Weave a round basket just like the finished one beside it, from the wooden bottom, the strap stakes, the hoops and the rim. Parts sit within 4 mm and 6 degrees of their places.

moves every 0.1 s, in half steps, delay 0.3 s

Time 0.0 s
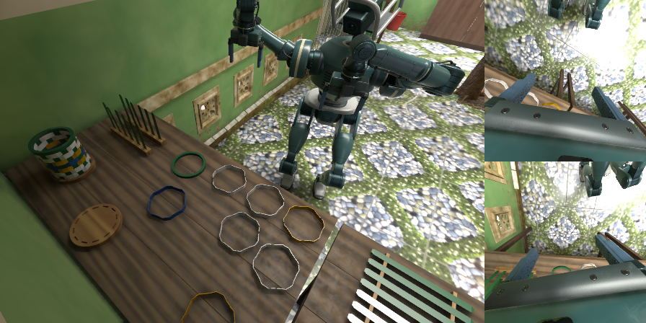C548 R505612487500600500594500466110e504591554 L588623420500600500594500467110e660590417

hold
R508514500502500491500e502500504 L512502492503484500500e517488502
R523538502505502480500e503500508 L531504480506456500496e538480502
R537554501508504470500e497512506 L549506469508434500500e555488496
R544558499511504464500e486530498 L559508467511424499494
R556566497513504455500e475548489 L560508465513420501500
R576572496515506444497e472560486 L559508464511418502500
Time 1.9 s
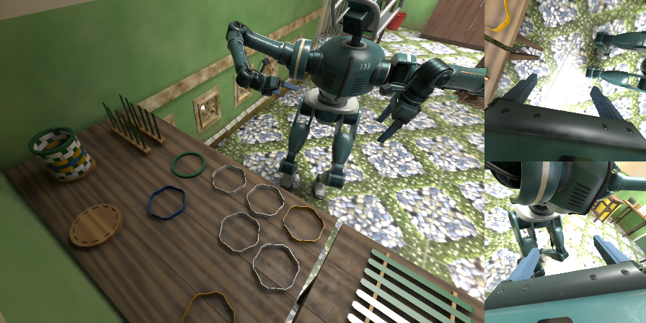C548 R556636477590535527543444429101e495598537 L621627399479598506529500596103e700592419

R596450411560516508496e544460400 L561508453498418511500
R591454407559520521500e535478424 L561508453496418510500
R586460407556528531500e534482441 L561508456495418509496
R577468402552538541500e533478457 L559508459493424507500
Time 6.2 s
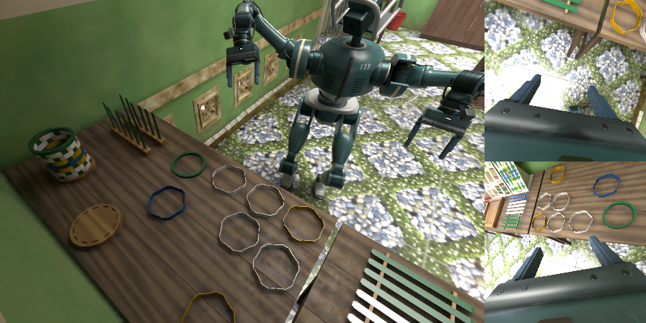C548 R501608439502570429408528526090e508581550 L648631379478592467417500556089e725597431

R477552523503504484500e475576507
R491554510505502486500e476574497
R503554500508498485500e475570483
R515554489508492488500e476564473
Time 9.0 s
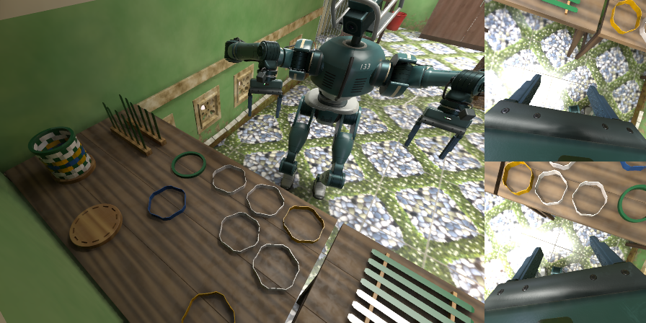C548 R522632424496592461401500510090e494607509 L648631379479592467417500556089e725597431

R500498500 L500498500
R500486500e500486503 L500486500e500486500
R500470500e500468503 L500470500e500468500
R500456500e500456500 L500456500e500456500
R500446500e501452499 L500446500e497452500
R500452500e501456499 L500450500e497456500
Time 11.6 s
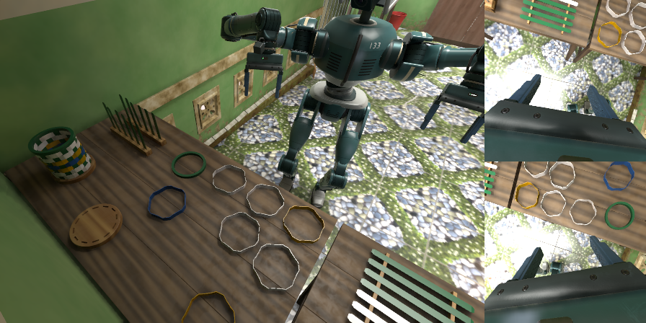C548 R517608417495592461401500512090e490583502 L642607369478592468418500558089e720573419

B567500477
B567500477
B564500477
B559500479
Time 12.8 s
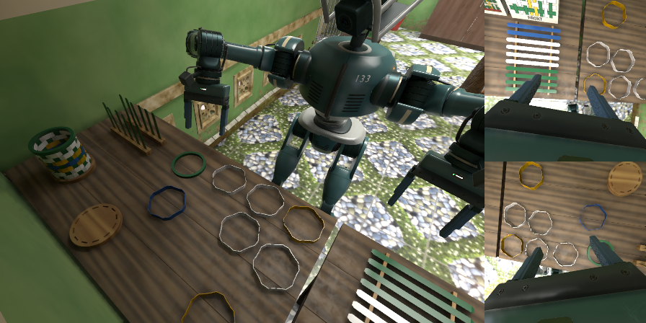C548 R475608373489592463404500528090e464583462 L590608305473592472429500570089e676573343

B503500498
B505500498
B506501498
B506501498
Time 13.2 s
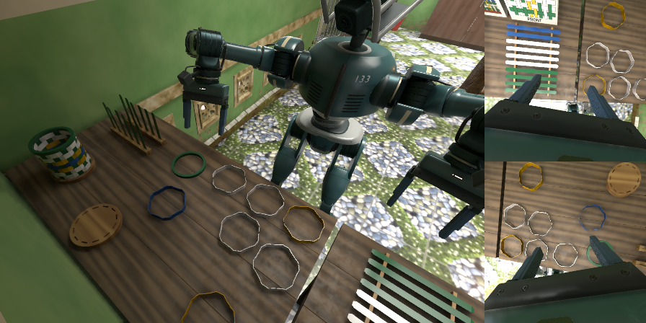C548 R475608373489592462404500529090e463583462 L590607305473592472429500570089e675573342

B507500498
B508500498
B508500497
B508500497
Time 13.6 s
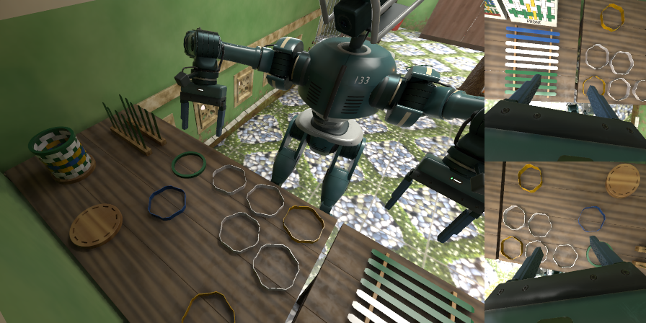C548 R473608372489592462404500529090e462583461 L588607303473592472429500571089e674573340

B509500497
B510500497
B510500496
B510500496
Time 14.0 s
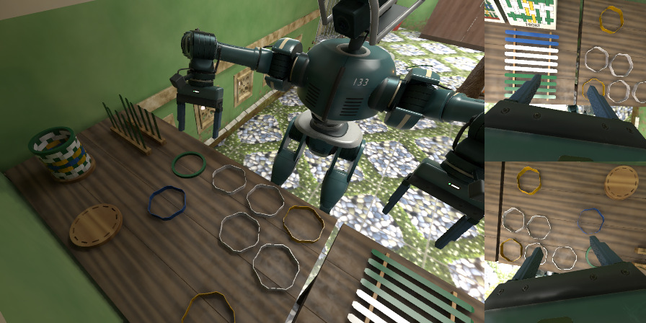C548 R471608370488592463405500530090e461583459 L585607301472592472430500571089e671573336

B511501496
B511501496
B511500496
B511500497
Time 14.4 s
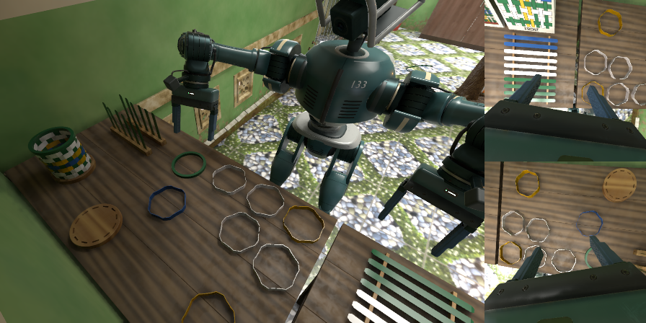C548 R468608368488592463405500531090e459583457 L581607297472592473431500572089e668573332

B511500497
B511500496
B510500496
B510500496
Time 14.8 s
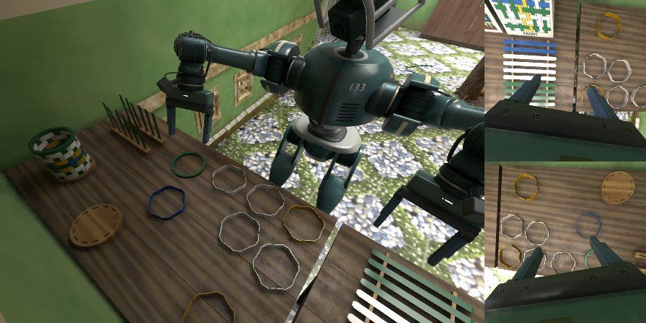C548 R465608365488592463405500532090e457583454 L577607293472592473432500573089e664573327

B510500497
B509500497
B509501497
B508501497
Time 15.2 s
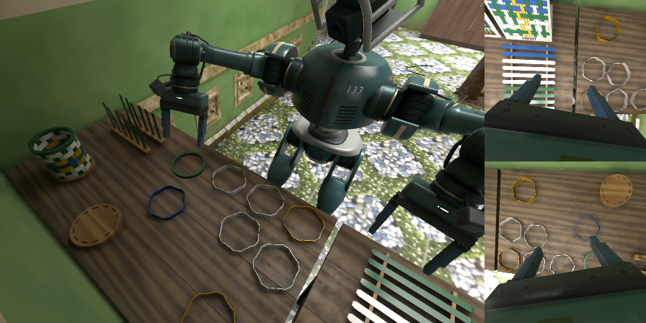C548 R462608363487592463406500533090e454583452 L573607289471592473432500574089e661573322

B507500497
B507500498
B506500498
B505500498
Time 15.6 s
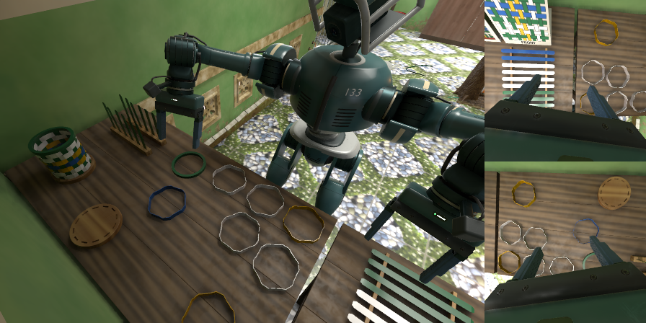C548 R459608360487592463406500534090e453583450 L570607286471592474433500574089e658573318

B504500498
B503500499
B502500499
B502500500
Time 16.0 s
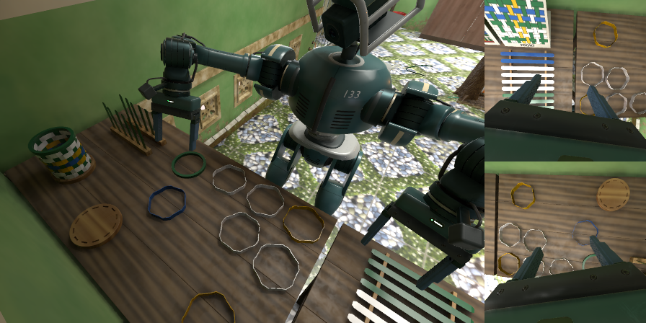C548 R457608359487592463406500535090e451583448 L568608284471592474434500575089e656573316

hold
hold
hold
hold
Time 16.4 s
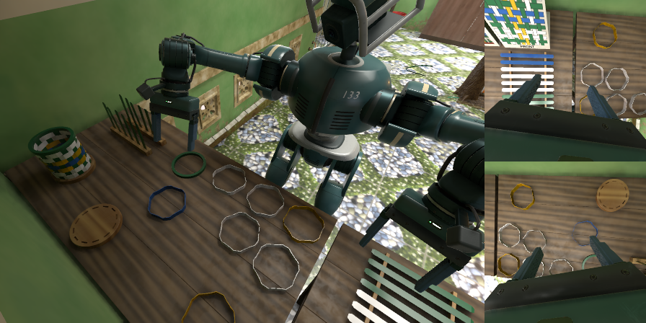C548 R457608358486592463406500535090e451583448 L567607283471592474434500575089e655573314

hold
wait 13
R482514495497504501503
R460530491496510503500
R434550484495516502495
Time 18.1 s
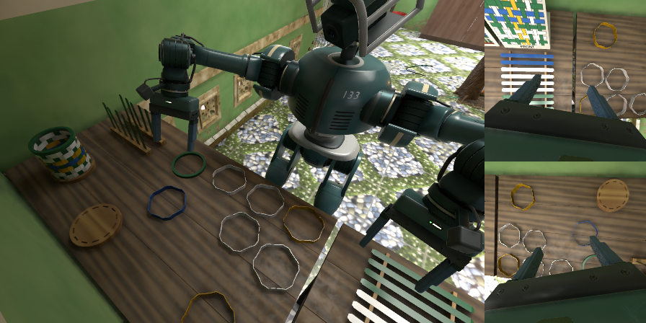C548 R457608358486592463406500535090e451583448 L567607283471592474434500575089e655573314

R421560480492520503493
R413568478491522504500
R409568476490522506500
R407570475490522506500
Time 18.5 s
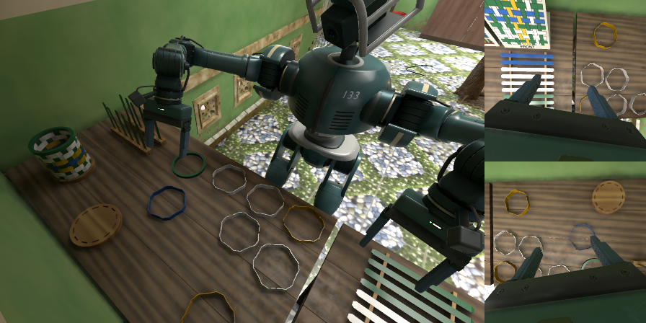C548 R449613356483591462409500541089e450586448 L567607283471592474434500575089e655573314

R406572477490524506500
R406572477492524507500
R405570476492522507496
R406570477491522509500e499520462
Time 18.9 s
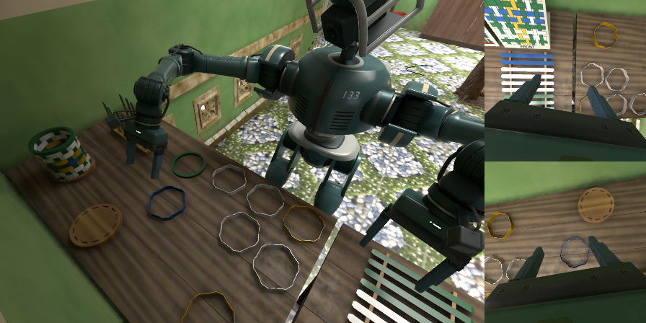C548 R430628351474588460416500555086e450592447 L567607283471592474434500575089e655573314

R407570479491524509496
R408570478491524509500
R409570476494522508500
R412570475494520508500
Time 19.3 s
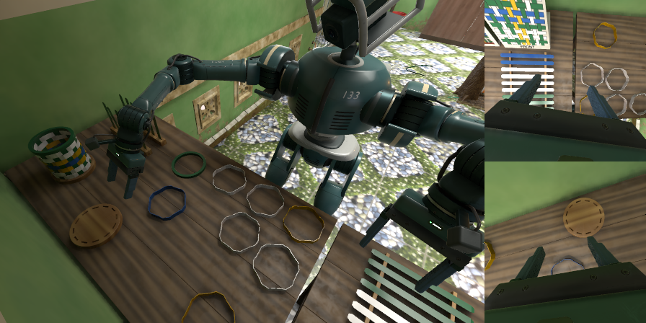C548 R410643347463584460427500568082e449597441 L567607283471592474434500575089e655573314

R421566478494518508500
R446556486495514506503
R471542492497508505500
R487522495498504504496
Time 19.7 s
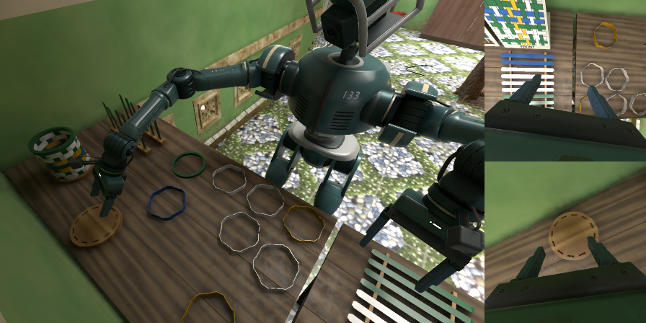C548 R391658342453580463439500579082e451604428 L567607283471592474434500575089e655573314

hold
hold
R501500498
hold
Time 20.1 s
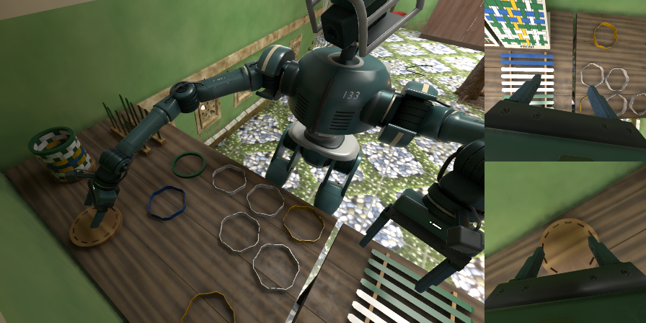C548 R383668340448578465444500583085e454610419 L567607283471592474434500575089e655573314

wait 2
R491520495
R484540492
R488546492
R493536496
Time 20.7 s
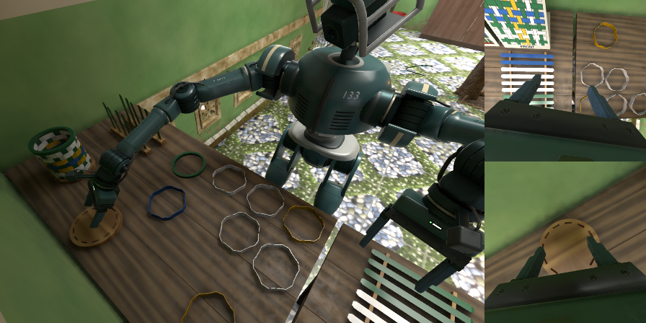C548 R383668340447577465444500583081e454610419 L567607283471592474434500575089e655573314

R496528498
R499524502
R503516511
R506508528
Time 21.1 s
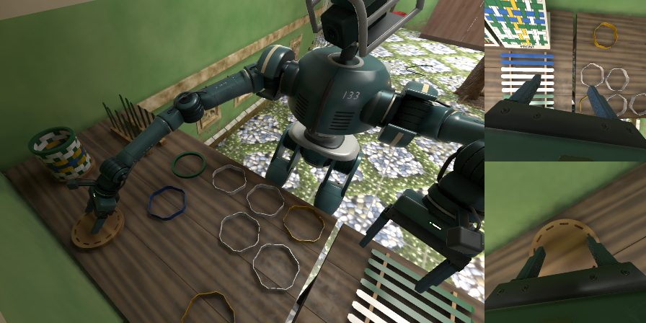C548 R380676338448578465444500583081e458615411 L567607283471592474434500575089e655573314

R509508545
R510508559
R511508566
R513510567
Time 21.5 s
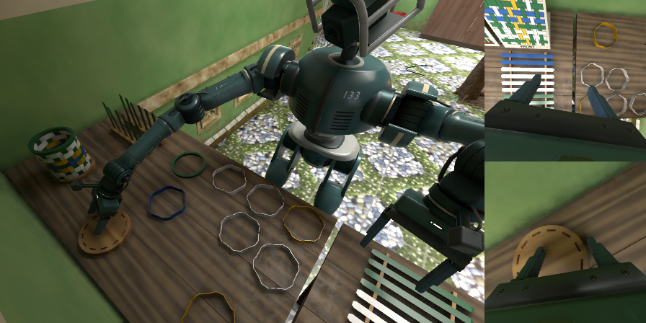C548 R381678340448577464444501583081e457616414 L567607283471592474434500575089e655573314

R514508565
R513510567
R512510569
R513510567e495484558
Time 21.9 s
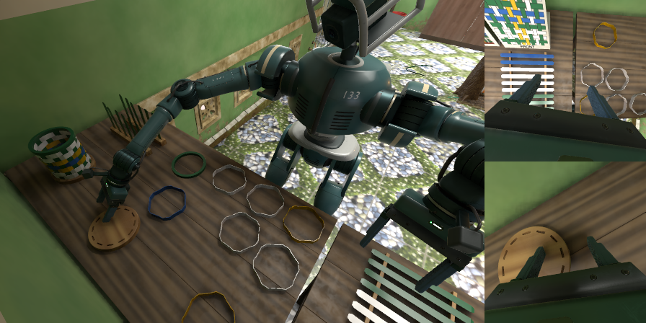C548 R384678351448577463444502583081e452613432 L567607283471592474434500575089e655573314

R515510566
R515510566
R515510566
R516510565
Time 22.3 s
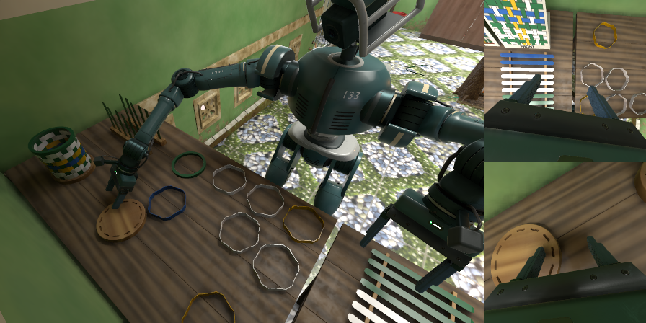C548 R387678364447577463444501583081e450610446 L567607283471592474434500575089e655573314

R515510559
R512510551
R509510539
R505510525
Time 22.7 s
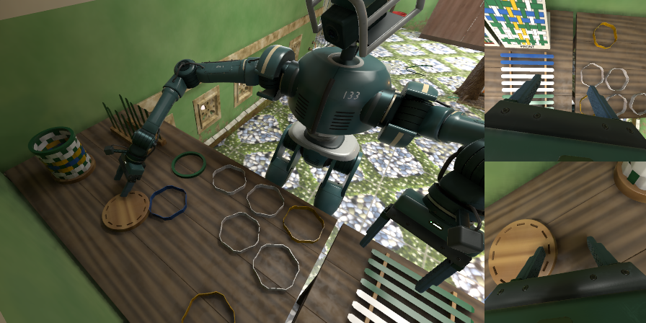C548 R390678376447577463444502583081e451608458 L567607283471592474434500575089e655573314

R503508517
R501506512
R501504507
R499500506
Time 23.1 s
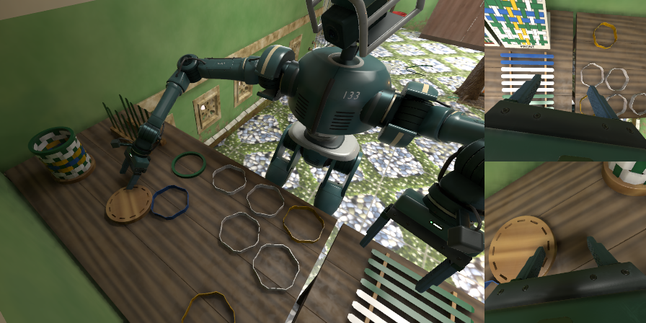C548 R392678383447577463444502583081e452606465 L567607283471592474434500575089e655573314

R500496504
R500490504
R500472500
R500458500
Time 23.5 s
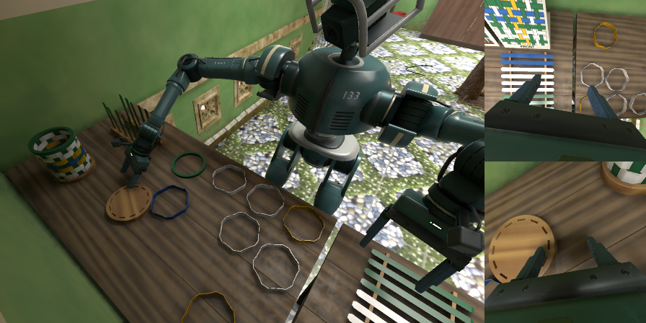C548 R392678384448577464444501583081e453606465 L567607283471592474434500575089e655573314

R498456499
R500464500
R500480500
hold
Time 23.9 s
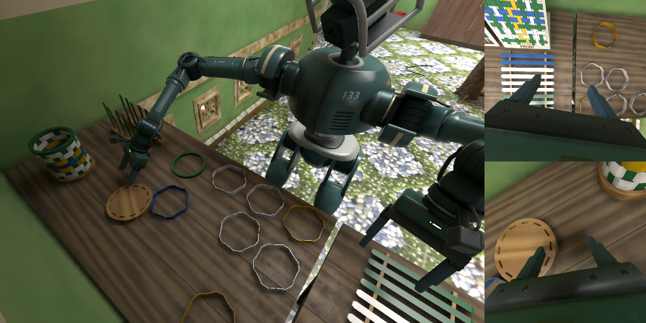C548 R392673385447577465444500583081e453605467 L567607283471592474434500575089e655573314

hold
R525500486502496496500
R553500471504488493504
R584498455507480490500
